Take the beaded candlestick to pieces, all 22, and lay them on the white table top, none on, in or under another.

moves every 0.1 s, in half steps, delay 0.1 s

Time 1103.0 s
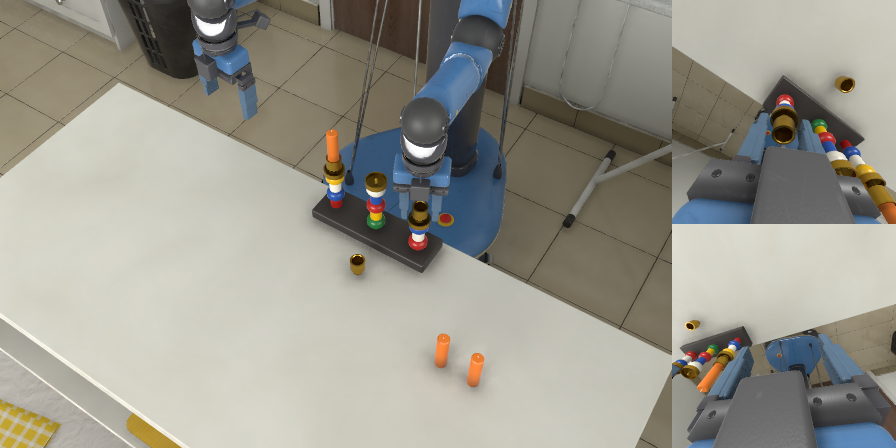C551 R436739517500600500425500566094e462704588 L522771474501600499403501525045e552730547

L500500500501560498500
L500500500503560499500
L500498500502560501500
L502498501500552500500
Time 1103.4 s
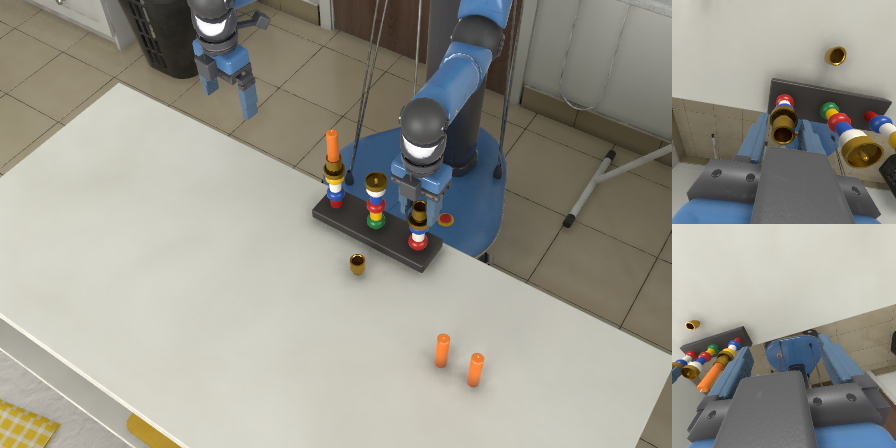C551 R436739517500600500425500566094e462704588 L522772474501600500425501566045e552730546

L502500501500528500500
hold
hold
hold
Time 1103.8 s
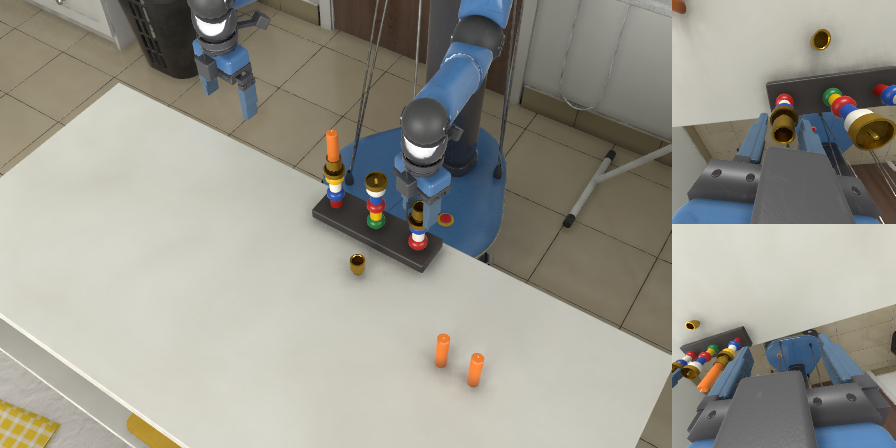C551 R436739517500600500425500566094e462704588 L522771474501600500439501579045e552730547

hold
hold
hold
L500498500500500500495
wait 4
L499500502500500500495
